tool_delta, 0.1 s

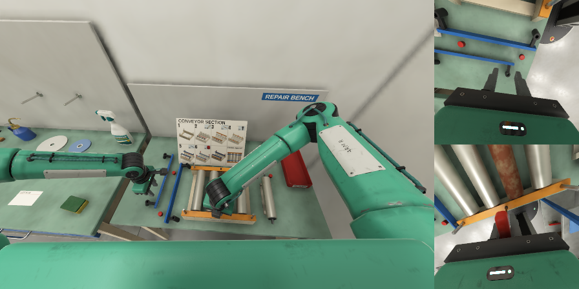R 6 660 185, -1 100 0, 97 1 -26, 15. L -295 642 278, 1 100 0, -7 1 -100, 37. Base. Camera 1674, 0 76 65, 100 0 0

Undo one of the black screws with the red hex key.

R500501501500500444485 L500500500 B500500500
